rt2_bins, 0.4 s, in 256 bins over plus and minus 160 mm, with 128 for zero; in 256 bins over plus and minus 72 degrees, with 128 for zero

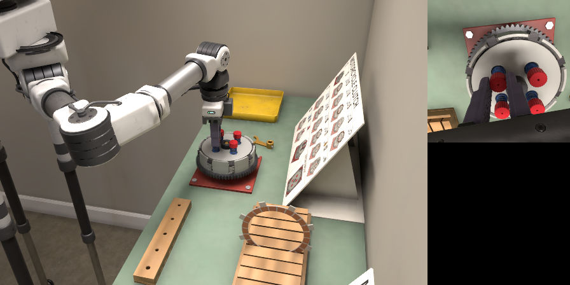R 651 84 118, 1 0 -100, -12 99 0, 20. Base. Camera 895 -813 685, -23 82 -53, 97 25 -3

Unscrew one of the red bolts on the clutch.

0 129 128 128 128 128 186 175 128 128 128
